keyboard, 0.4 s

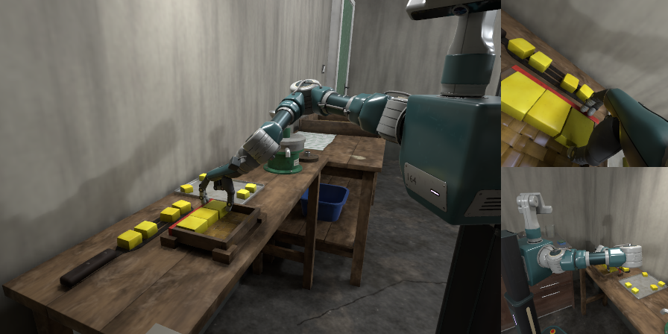R -97 362 804, -13 99 5, -89 -14 43, 63, tips 16 7 125, 24 85 125, 6 86 125, -10 41 60, -22 40 55. Base. Camera 418, 0 30 95, 100 0 0

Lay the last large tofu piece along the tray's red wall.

> a5 r1 w2 index 0 1 0 middle 0 -1 0 ring 0 0 2 little 0 0 1
